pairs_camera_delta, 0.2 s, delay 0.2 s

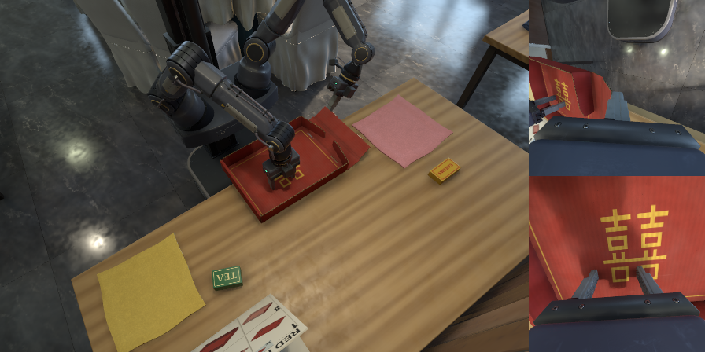R 60 14 1079, 8 55 83, 84 -49 24, 70. L 243 -250 1205, -40 73 56, 74 -10 66, 0. Base. Camera 1706, -8 -55 -83

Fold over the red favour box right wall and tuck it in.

R: position x=+0 y=+7 z=+11 rotation rx=+0.2 ry=-0.1 rz=+0.1 grip=+1 | L: position x=-6 y=-2 z=-10 rotation rx=-0.1 ry=-0.1 rz=+0.1 grip=+4 | base forward=+0 left=+0 turn_left=+0.0
